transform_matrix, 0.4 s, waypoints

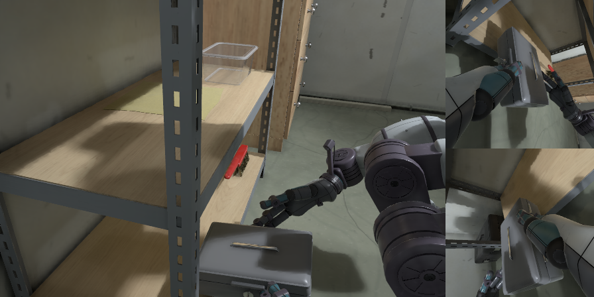R 337 -122 253, -3 100 -3, 82 1 -57, 37, tips 72 128 92, 37 178 119, 6 192 122. L 269 43 233, -34 -94 -6, -83 27 49, 36, tips 72 -128 92, 38 -178 119, 6 -190 125. Camera 359 517 757, 22 -86 -45, -96 -27 4
right matrix: 0.571 0.821 -0.031 0.337 0.039 0.011 0.999 -0.122 0.820 -0.572 -0.026 0.253; gripper: 0.037; thumb: 0.072 0.128 0.092; index: 0.037 0.178 0.119; middle: 0.006 0.192 0.122
left matrix: 0.446 -0.826 -0.344 0.269 -0.223 0.270 -0.937 0.043 0.867 0.494 -0.064 0.233; gripper: 0.036; thumb: 0.072 -0.128 0.092; index: 0.038 -0.178 0.119; middle: 0.006 -0.190 0.125

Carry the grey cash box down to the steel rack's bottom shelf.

right matrix: 0.539 0.827 -0.159 0.387 0.047 0.159 0.986 -0.130 0.841 -0.540 0.046 0.249; gripper: 0.022; thumb: 0.072 0.128 0.091; index: 0.035 0.171 0.127; middle: 0.012 0.155 0.152
left matrix: 0.373 -0.831 -0.413 0.319 -0.225 0.351 -0.909 -0.005 0.900 0.432 -0.056 0.227; gripper: 0.021; thumb: 0.073 -0.128 0.091; index: 0.052 -0.167 0.128; middle: 0.006 -0.189 0.127
